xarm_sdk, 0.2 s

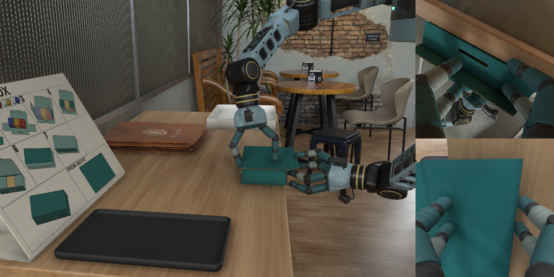R 449 57 49, -19 16 -97, 98 4 -18, 75, tips 19 -46 131, 19 45 131, -19 45 131, -19 -49 130. L 344 58 22, 93 -36 -4, 32 86 -40, 52, tips 18 34 131, 19 -35 131, -19 -37 131, -19 32 131. Base. Camera 431 1025 354, 14 -96 -25, -99 -15 -1
right.set_servo_cartesian([449.2, 56.7, 49.4, -169.3, -9.4, 90.7])
right.set_gripper_position(568)
right.move_thumb(18.8, -45.7, 130.9)
right.move_index(18.6, 45.2, 131.3)
right.move_middle(-18.6, 45.5, 131.2)
right.move_ring(-18.6, -48.5, 130.5)
left.set_servo_cartesian([344.5, 57.5, 21.9, -96.4, 66.4, -117.3])
left.set_gripper_position(398)
left.move_thumb(18.3, 33.9, 131.5)
left.move_index(18.6, -34.6, 131.3)
left.move_middle(-18.6, -36.8, 130.8)
left.move_ring(-18.6, 31.7, 131.3)
base.move(0.0, 0.0, 0.0)

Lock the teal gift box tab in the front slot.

right.set_servo_cartesian([448.3, 57.3, 46.2, -169.6, -9.6, 90.9])
right.set_gripper_position(454)
right.move_thumb(18.6, -46.6, 131.7)
right.move_index(18.6, 40.1, 131.5)
right.move_middle(-18.6, 38.8, 131.3)
right.move_ring(-18.6, -33.8, 131.4)
left.set_servo_cartesian([348.9, 58.7, 21.2, -102.7, 66.8, -118.9])
left.set_gripper_position(396)
left.move_index(18.6, -34.7, 131.3)
left.move_middle(-18.6, -37.7, 131.3)
left.move_ring(-18.6, 38.0, 131.8)
base.move(0.1, 0.0, 0.0)
